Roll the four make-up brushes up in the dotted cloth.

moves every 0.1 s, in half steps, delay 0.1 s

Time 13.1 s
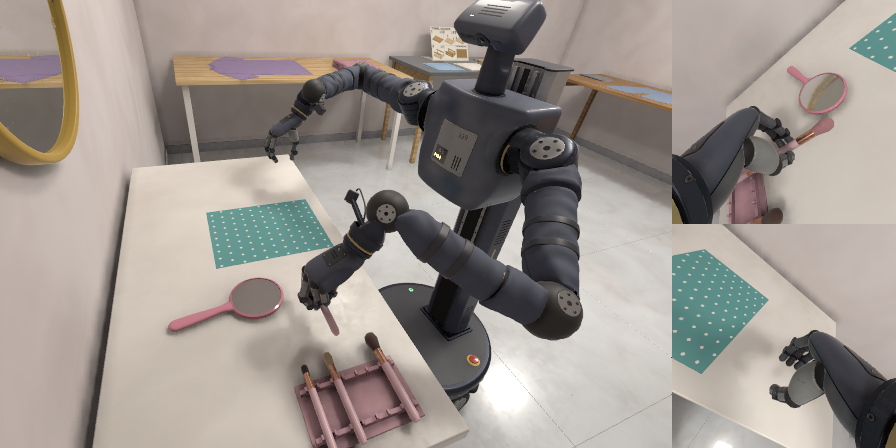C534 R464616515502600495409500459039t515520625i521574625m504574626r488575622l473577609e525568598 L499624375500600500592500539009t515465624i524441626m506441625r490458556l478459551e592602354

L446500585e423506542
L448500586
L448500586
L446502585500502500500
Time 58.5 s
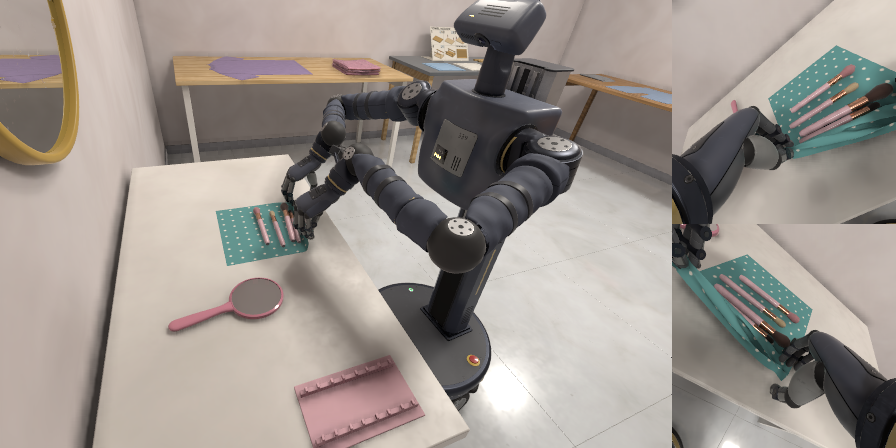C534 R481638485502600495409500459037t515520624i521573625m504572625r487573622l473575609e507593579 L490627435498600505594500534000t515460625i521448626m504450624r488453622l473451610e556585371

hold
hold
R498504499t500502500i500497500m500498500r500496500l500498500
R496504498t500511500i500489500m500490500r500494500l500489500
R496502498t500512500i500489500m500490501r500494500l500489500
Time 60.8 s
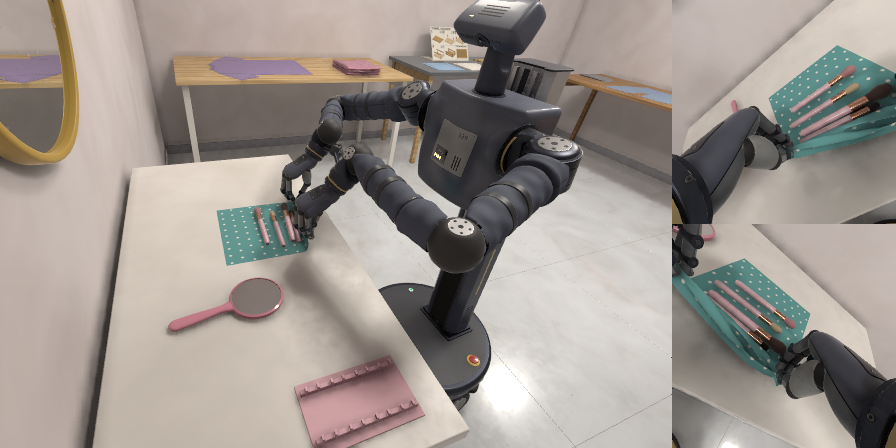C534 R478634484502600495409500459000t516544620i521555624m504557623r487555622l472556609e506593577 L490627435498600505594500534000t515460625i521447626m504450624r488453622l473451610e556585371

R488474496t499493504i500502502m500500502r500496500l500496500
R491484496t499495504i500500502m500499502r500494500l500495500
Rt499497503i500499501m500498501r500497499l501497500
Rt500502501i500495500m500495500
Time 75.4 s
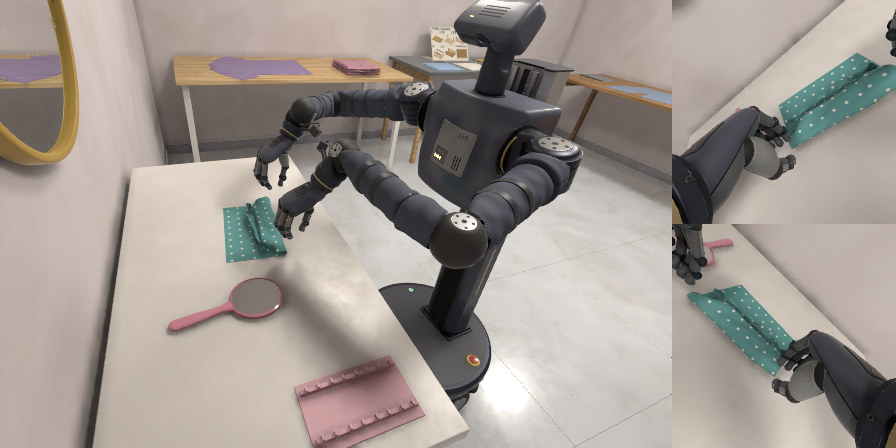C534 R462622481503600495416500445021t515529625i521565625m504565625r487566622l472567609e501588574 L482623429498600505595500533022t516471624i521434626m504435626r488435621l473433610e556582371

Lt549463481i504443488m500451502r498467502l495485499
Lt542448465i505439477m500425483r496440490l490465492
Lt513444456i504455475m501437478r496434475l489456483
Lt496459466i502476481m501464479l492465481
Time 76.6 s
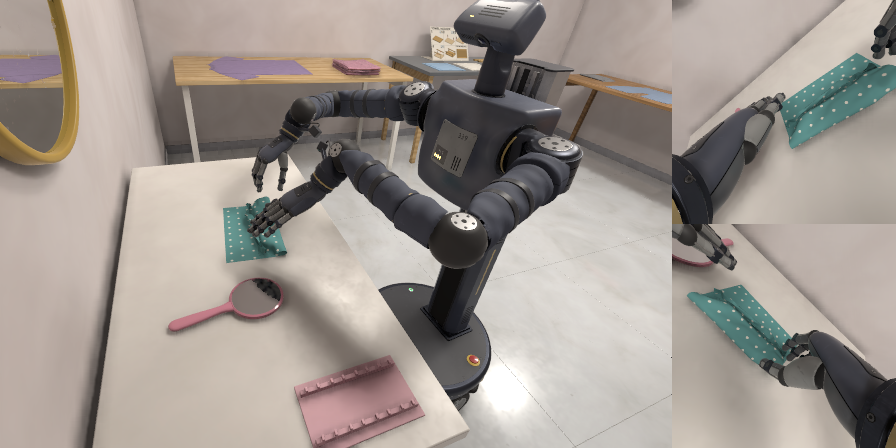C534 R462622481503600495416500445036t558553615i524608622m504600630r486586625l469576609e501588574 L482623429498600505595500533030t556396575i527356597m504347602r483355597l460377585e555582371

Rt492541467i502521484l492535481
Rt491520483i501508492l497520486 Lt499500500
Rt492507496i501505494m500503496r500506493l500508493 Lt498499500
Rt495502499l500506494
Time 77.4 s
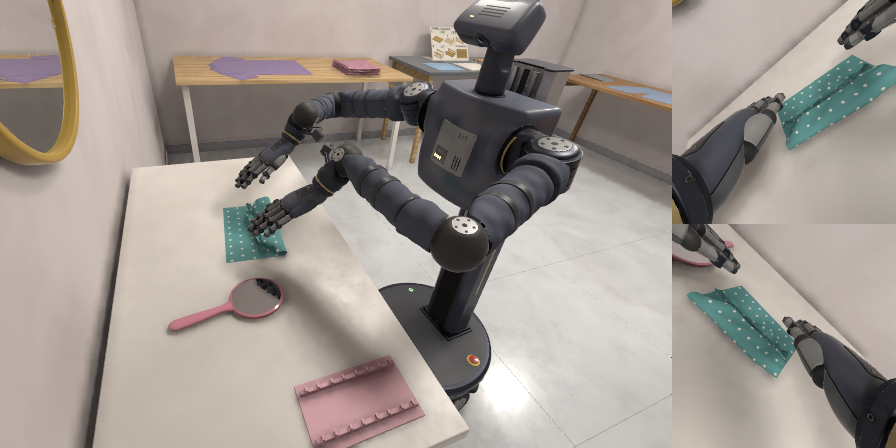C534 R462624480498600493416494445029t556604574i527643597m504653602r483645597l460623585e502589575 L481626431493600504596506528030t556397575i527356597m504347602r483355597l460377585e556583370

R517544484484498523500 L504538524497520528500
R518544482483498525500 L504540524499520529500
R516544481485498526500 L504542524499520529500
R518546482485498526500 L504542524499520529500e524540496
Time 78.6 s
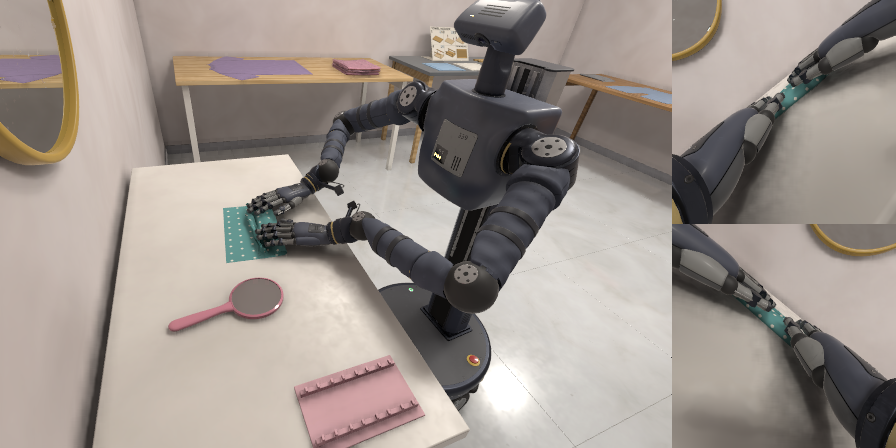C534 R465651471464588469428453449030t555604574i527643597m504653602r483645597l460623585e514607578 L478652441454588510588547498029t556396574i527356597m504347602r483355597l460377585e568607370

R455504487499500502500 L445502484501500503500e479492514
R452502485499500502500 L444498483e479494514
R451500487498502504500 L444498483501498503500e479494516
R451500487 L444498483500498504500e477492520
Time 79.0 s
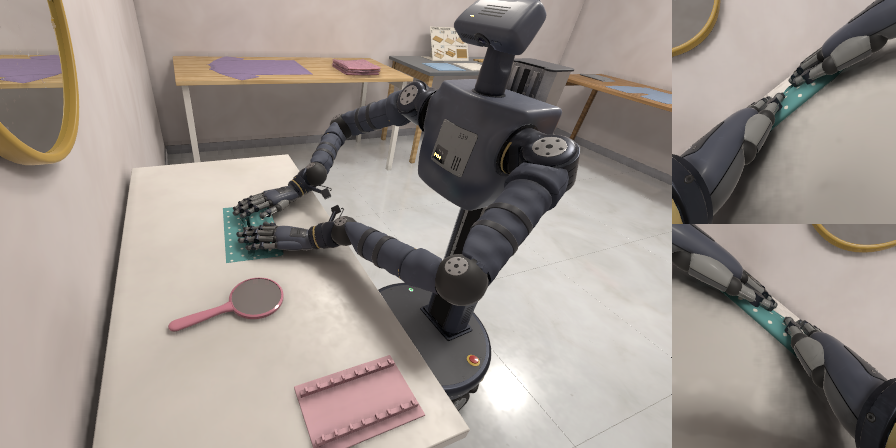C534 R454651467462587468429451449029t555604574i527643597m504653602r483645597l460623585e510609572 L464652437452587510587549499029t556396574i527356597m504347602r483355597l460377585e563605374

R451502487499500502500 L445500486
R452502485499500502500t500500501 L445500486
R453502487498500504500t502499501 L444500483501500503500
R453500487t500500501 L445500484500500504500
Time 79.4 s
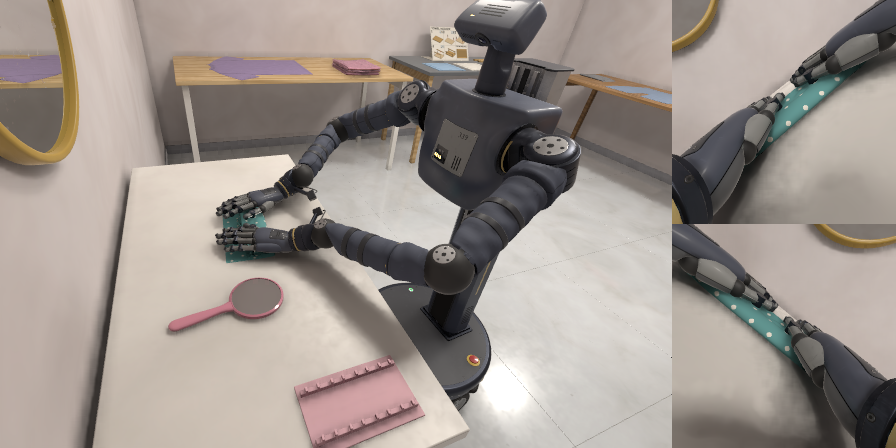C534 R444651464461586467430450450029t556604574i527643597m504653602r483645597l460623585e508610568 L453652434450586510587550499029t556396574i527356597m504347602r483355597l460377585e559604377

R464484491 L457486487
R483464494e483478498 L470468492
R510454503e491472513 L504456500e495468484
R539458511501500498500t501500500 L539456511498500499500e509470469
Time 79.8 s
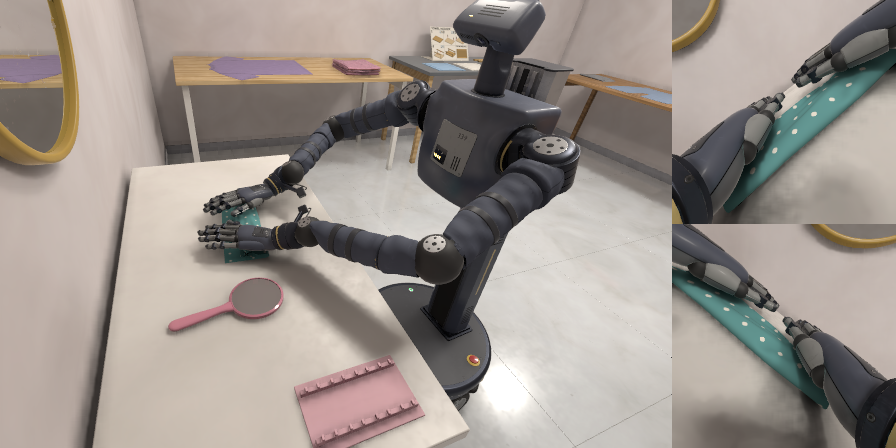C534 R438646463461586467430449450029t556604575i527643597m504653602r483645597l460623585e504608565 L444647431449586510586551499029t556396574i527356597m504347602r483355597l460377585e554601381

R560474519502500496500 L567472518500500496500e521484463
R570492522504500496500 L583492522501500494500e530498463
R561500517 L575500520501500494500e526500471
R546500512502500496500t498501500 L557500515500500496500e518502482
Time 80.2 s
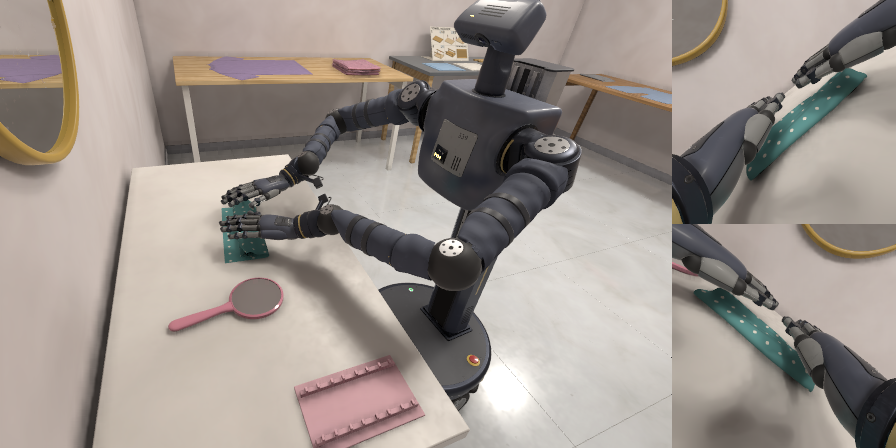C534 R452642467463587469429452449030t557603574i527643597m504653602r483645597l460623585e506603572 L460642435452587510587549499029t556396574i527356597m504347602r483355597l460377585e559597373

R525500508 L531500509
R508500502 L511502505
Rt501500500 L502502501
hold
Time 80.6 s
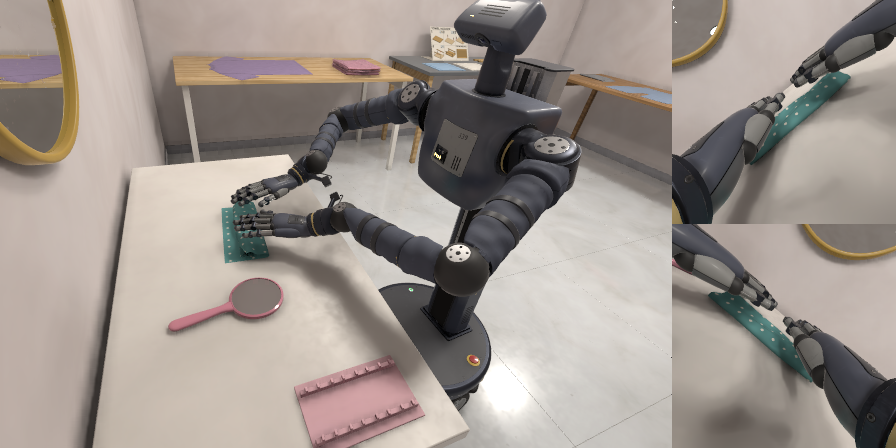C534 R456642468464588469428453449029t556604575i527643597m504653602r483645597l460623585e508603575 L466642437453588510588548499029t556396574i527356597m504347602r483355597l460377585e561598371

R500500500
R500510500t499500500 L512506504
R498524499t498501500 L523516507
R496532498 L518528504
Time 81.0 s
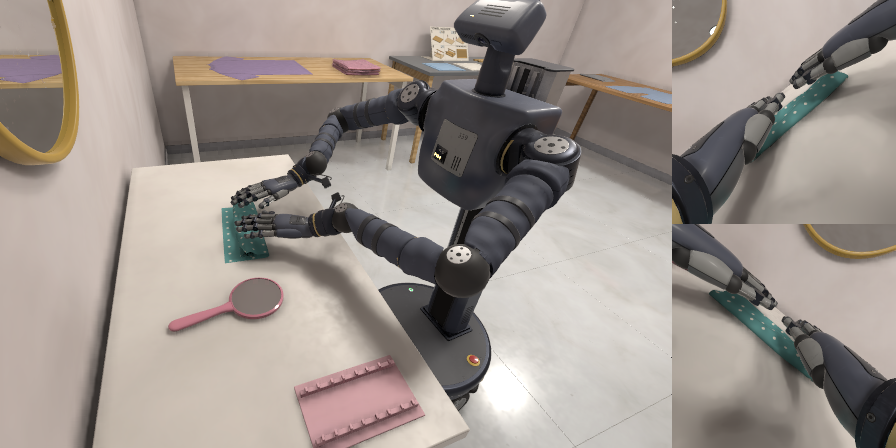C534 R456644468464588469428453449030t558603574i527643597m504653602r483645597l460623585e508603574 L468643438453588510588547499029t556396574i527356597m504347602r483355597l460377585e562598370

R495532497t499500500 L503536499
R487530496 L486536497
R476524495 L470528492
R466514492499500502500t500501500 L457516487e483496516
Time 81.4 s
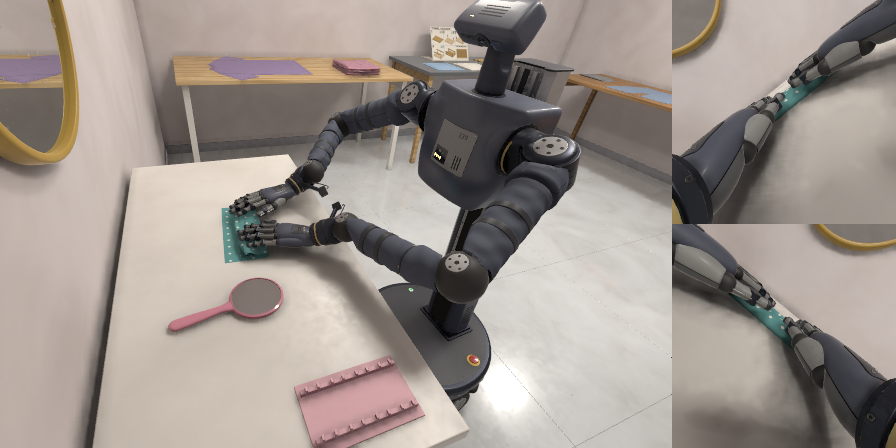C534 R454650467464588470428453449030t556604574i527643597m504653602r483645597l460623585e509607573 L467651438453588510588547498029t556396574i527356597m504347602r483355597l460377585e563603372

R457504487 L447504485499500502500e475488519
R454500486499500502500 L444500483e476492521
R454500486499500502500 L443500485501500503500e477494524
R454500486499500502500t500500501 L441498484
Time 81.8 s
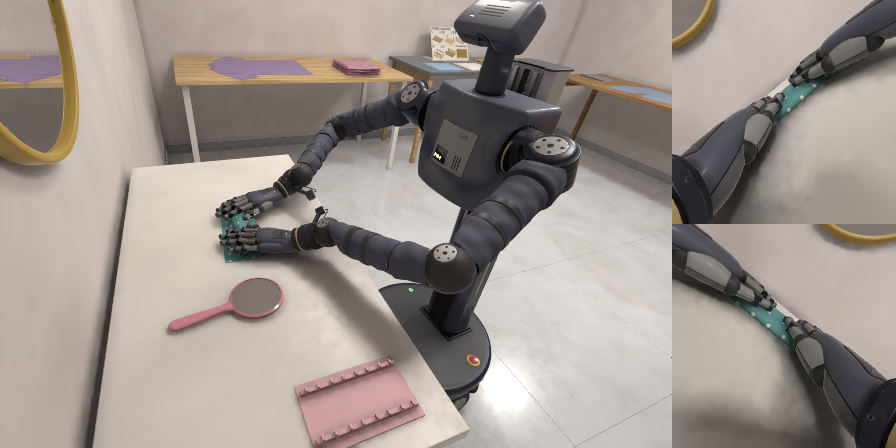C534 R444652465463588469429452449029t556604574i527643597m504653602r483645597l460623585e507608568 L455652434452587510588548498029t556396574i527356597m504347602r483355597l460377585e559602376

R454500486498500504500 L442498482501500503500
R453502487t501499501 L441500484500500504500
R451502487t496501501 L441500484
R451502487499500502500t495501501 L441500484
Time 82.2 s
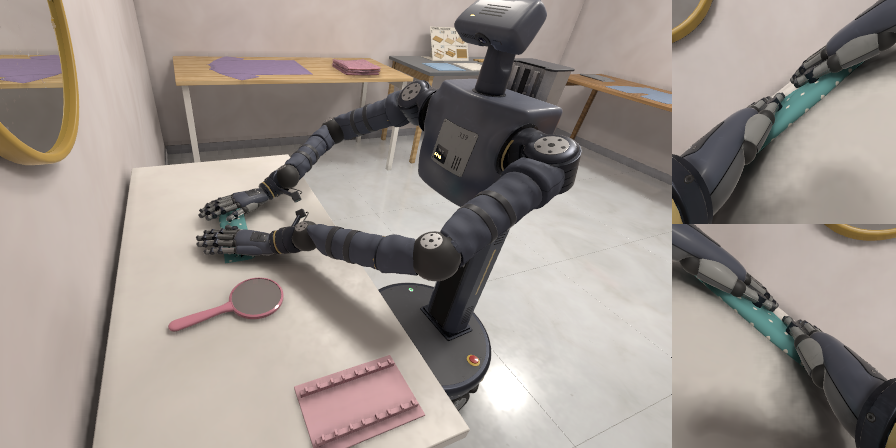C534 R434651461462587468430450449029t557604574i527643597m504653602r483645597l460623585e503609562 L442652430450586510587550498029t556396574i527356597m504347602r483355597l460377585e553601383

R453504487t499500501e483498471 L442502482499498502500
R457504487499502502500t501499501e484496474 L447504485
R464504491499502502500 L453504487499500502500
R479504494499500502500t501499501 L470504492
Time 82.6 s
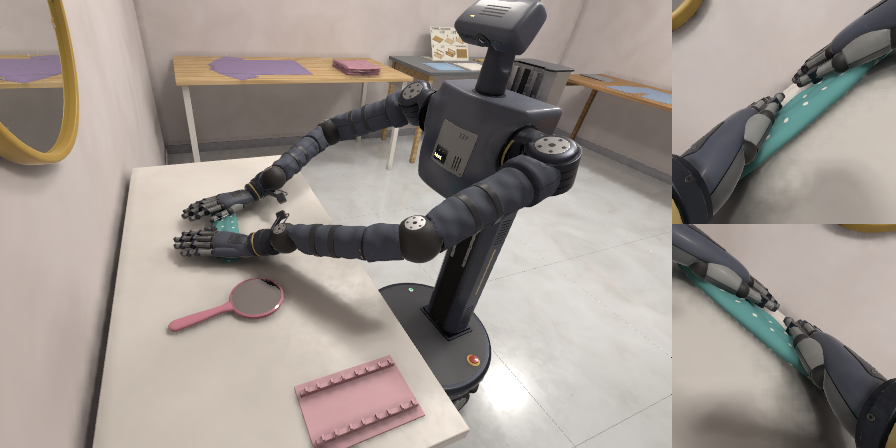C534 R423651458461586467430449450029t555604575i527643597m504653602r483645597l460623585e498608554 L428651426450586510586551498029t556396574i527356597m504347602r483355597l460377585e545598395

R489506499t501499500 L488504496
hold
Lt500501500
hold
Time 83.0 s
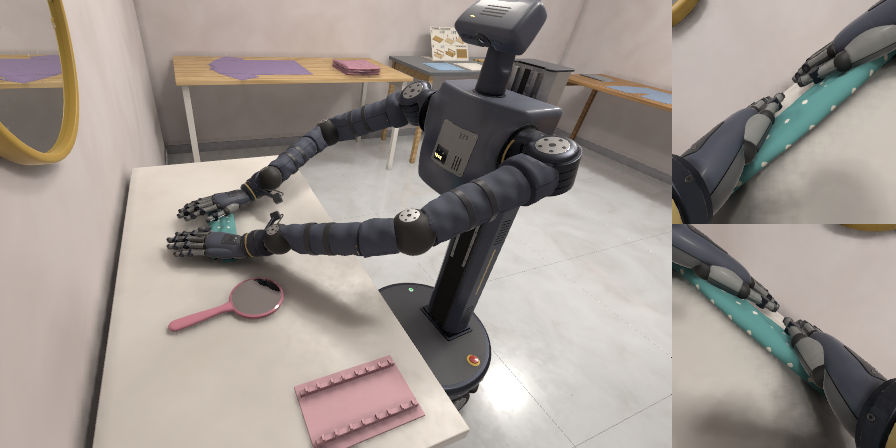C534 R422651458460586467430448450030t556603575i527643597m504653602r483645597l460623585e498607554 L427651426449586510586551498029t556396574i527356597m504347602r483355597l460377585e544598397

R500496500 L500492500
R500476500 L500472500501500503500
R505454503t500501500 L507450499t499499500e502464465
R519438512 L526436497500500500500e510452445
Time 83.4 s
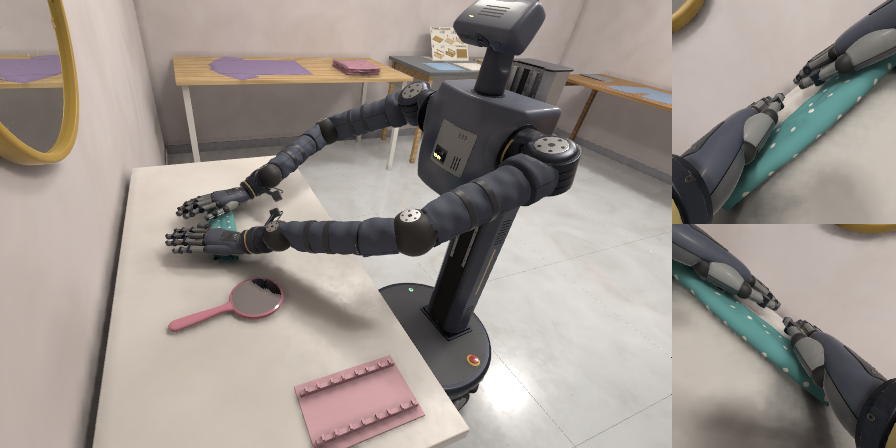C534 R422646458460586467430448450030t556603575i527643597m504653602r483645597l460623585e497605556 L427646426449585510586552499030t556397574i527356597m504347602r483355597l460377585e544594393

R538440526501500498500 L553442497499500497500t499499500e525458428
R559456543 L582462497t501500500e542472416
R571472554501500498500 L597474495499500497500t501500500
R576478558502500496500 L602478493500500496500
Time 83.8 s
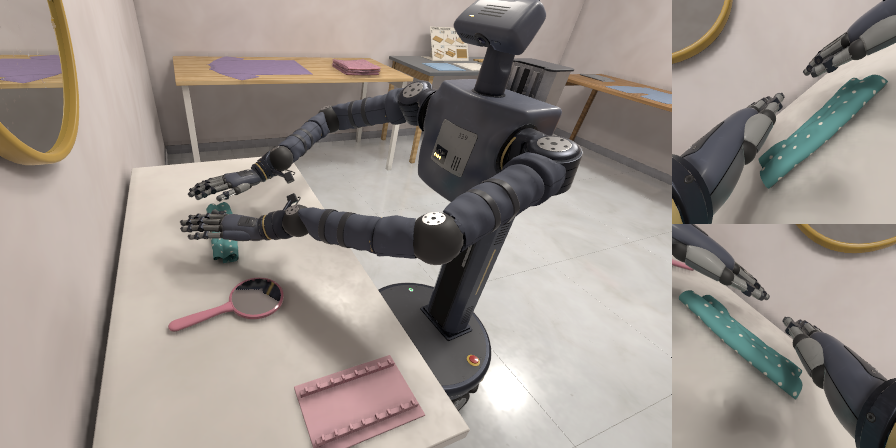C534 R434636467461586468430449450029t556604575i527643597m504653602r483645597l460623585e501598569 L443636425450586509586551499029t556396574i527356597m504347602r483355597l460377585e553588375

R576478558 L601478495500502496500
R577478556502498496500 L601480495t501500500e555482440
R577478556 L601480495500502496500
R577478556502500496500 L601480495t499500500
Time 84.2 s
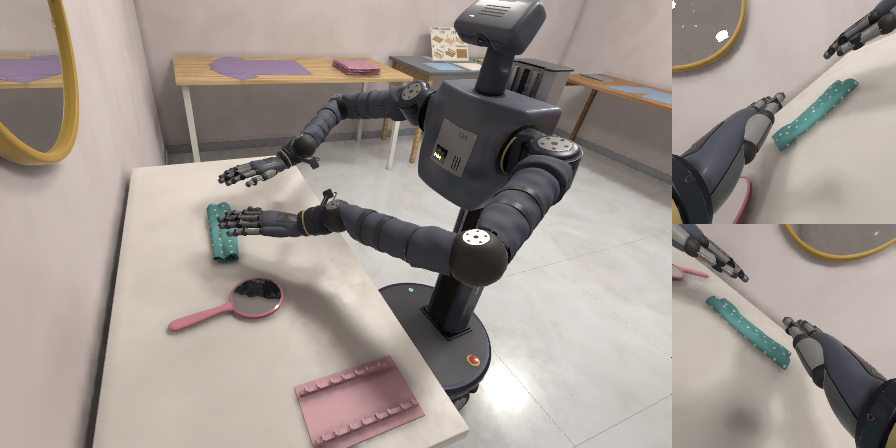C534 R448631478462587468429451450029t556604575i527643597m504653602r483645597l460623585e508592580 L463632424451587510587549498030t557396574i527356597m504347602r483355597l460377585e563586364

R565482548 L589482496500500496500t497499500
R548486538 L567488496
R529492523 L539494497t496499500e521488484
R512498508501500498500 L516500499t501500500
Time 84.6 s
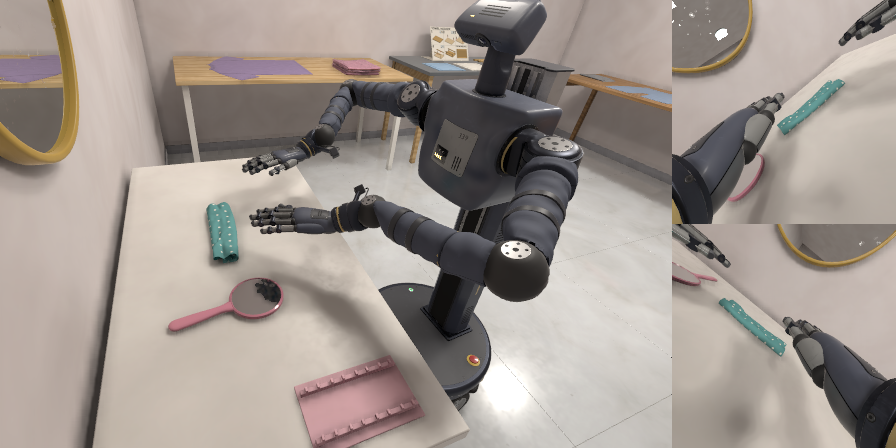C534 R461627488463588469428452449029t556604575i527643597m504653602r483645597l460623585e517582592 L481628423452587510588548499029t554395574i527356597m504347602r483355597l460377585e574584356

hold
R500500500
hold
hold
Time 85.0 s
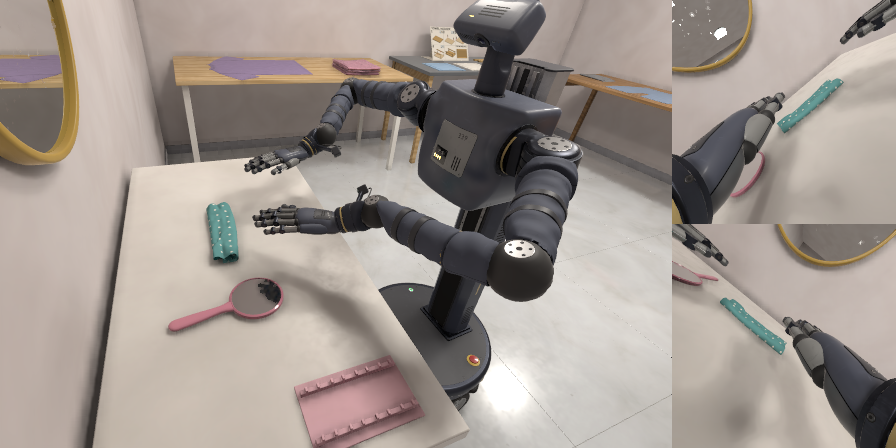C534 R462627489464588469428453449029t556604575i527643597m504653602r483645597l460623585e518581593 L482628423453588510588547498029t556396574i527356597m504347602r483355597l460377585e575583355

R500500500
hold
hold
hold
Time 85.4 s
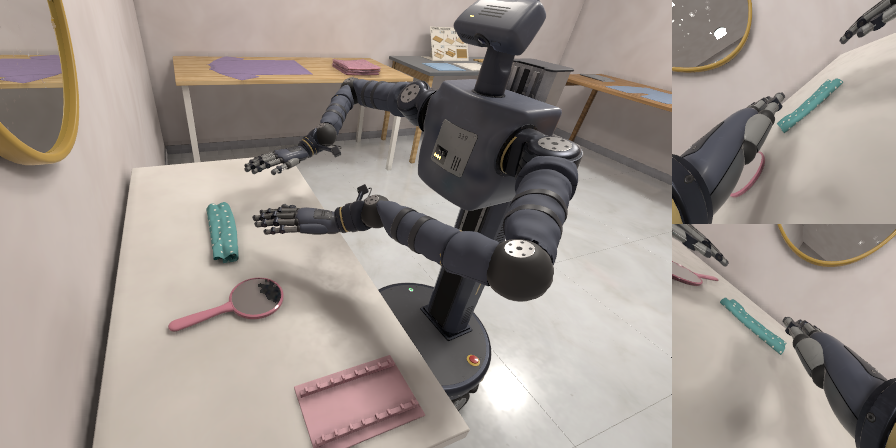C534 R462627489464588469428453449029t556604575i527643597m504653602r483645597l460623585e518580593 L482628423453588510588547498029t556396574i527356597m504347602r483355597l460377585e575583355

hold
hold
hold
hold
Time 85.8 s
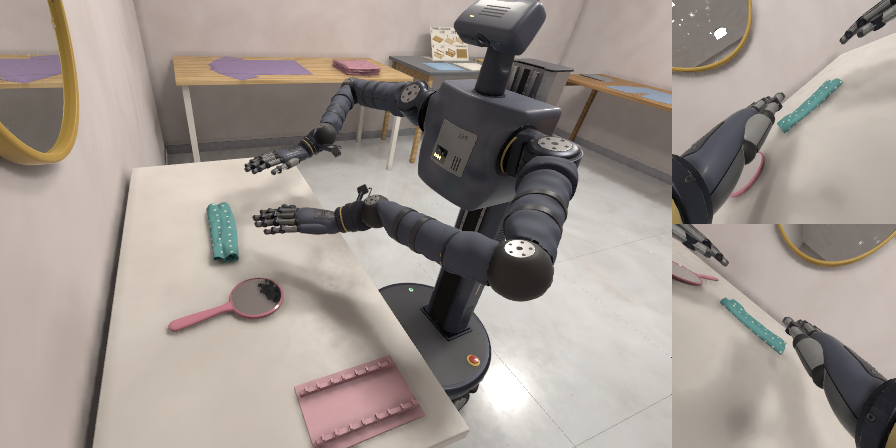C534 R462627489464588469428453449029t556604575i527643597m504653602r483645597l460623585e518580593 L482628423453588510588547498029t556396574i527356597m504347602r483355597l460377585e575583355

done
